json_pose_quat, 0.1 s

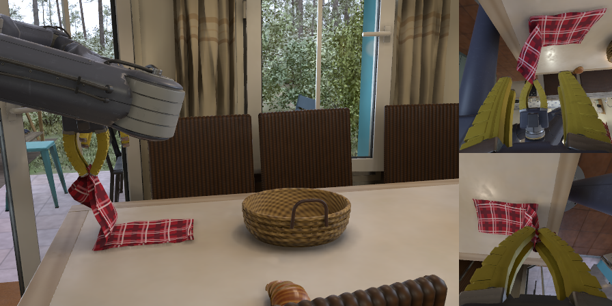R 301 106 950, 0 0 -100, -100 -3 0, 1. L 316 256 992, 0 -71 -71, 100 3 -2, 81. Camera 503 -939 1225, 11 97 -22, 99 -12 -2
{"right": {"position": [0.301, 0.106, 0.950], "rotation": [0.000, -0.718, 0.696, -0.002], "gripper": 0.001}, "left": {"position": [0.316, 0.256, 0.992], "rotation": [0.267, 0.641, 0.665, -0.274], "gripper": 0.081}}

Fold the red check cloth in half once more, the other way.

{"left": {"rotation": [0.268, 0.642, 0.664, -0.273]}}
